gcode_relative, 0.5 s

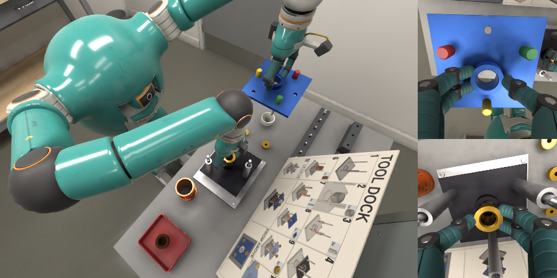R 520 1 116, 0 1 -100, 11 99 1, 27, tips 0 -23 144, 12 22 147, -12 21 146. L 521 201 258, 0 0 -100, 0 -100 0, 34, tips 0 27 145, 12 -25 146, -12 -24 145. Base. Camera 626 -185 634, -32 34 -88, 79 61 -6

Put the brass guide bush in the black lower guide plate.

T1 G91 G1 X1.2 Y-0.5 Z-18.1 A0.0 B0.0 C0.0 S12.2
T2 G91 G1 X0.0 Y0.0 Z0.0 A0.0 B0.0 C0.0 S18.8
